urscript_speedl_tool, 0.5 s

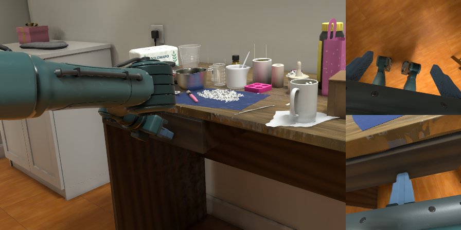R -36 369 1033, 58 59 57, 70 0 -72, 0. L -514 119 871, 0 100 0, 100 0 -1, 110. Camera 384, -2 29 96, 100 6 0

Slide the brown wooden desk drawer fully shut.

speedl(in_tool([-0.044, 0.003, -0.091, -0.01, -0.09, -0.01]), a=5) # right
rq_move(164) # right
speedl(in_tool([0.000, 0.000, 0.000, 0.00, 0.00, 0.00]), a=5) # left
rq_move(0) # left
